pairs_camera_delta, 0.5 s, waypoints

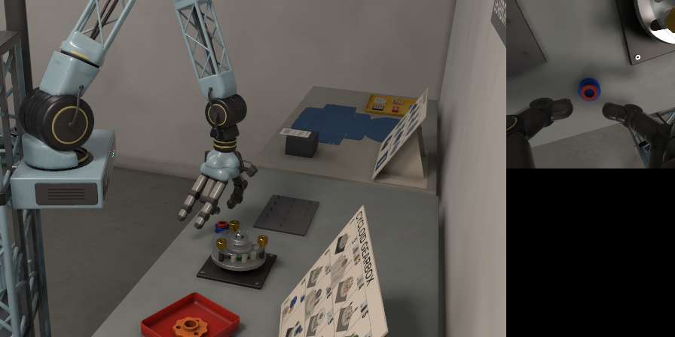R -82 111 1653, -5 93 37, -63 26 -73, 37, tips 0 -35 160, 30 125 157, 0 25 160, -30 125 157. Camera 792, 5 -93 -37

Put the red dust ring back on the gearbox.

position x=-1 y=+29 z=+11 rotation rx=+0.0 ry=+0.1 rz=+0.0 grip=-6 thumb thumb_x=+0 thumb_y=+7 thumb_z=-3 index index_x=+0 index_y=-1 index_z=+0 middle middle_x=+0 middle_y=-1 middle_z=-1 ring ring_x=+0 ring_y=+0 ring_z=+1
